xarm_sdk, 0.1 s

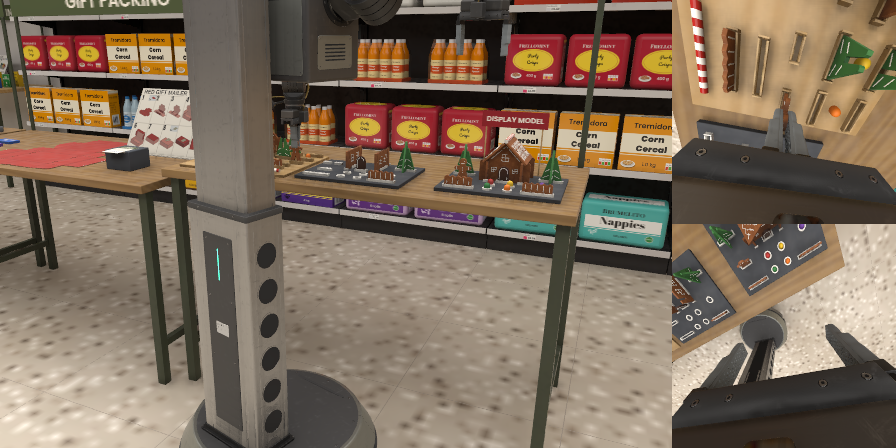R 423 -341 1248, 0 0 -100, 0 -100 0, 110. L 452 345 931, 0 0 -100, 97 26 0, 5. Base. Camera -990 -1055 1285, 73 61 -31, 64 -76 0
right.set_servo_cartesian([422.6, -341.3, 1247.7, 180.0, 0.0, -0.1])
right.set_gripper_position(850)
left.set_servo_cartesian([452.1, 345.2, 930.6, 180.0, 0.1, 104.8])
left.set_gripper_position(41)
base.move(0.0, 0.0, 0.0)

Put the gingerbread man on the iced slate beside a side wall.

right.set_servo_cartesian([422.4, -341.5, 1247.7, 180.0, 0.0, 0.0])
left.set_servo_cartesian([451.4, 339.4, 946.1, 180.0, 0.0, 104.8])
left.set_gripper_position(0)
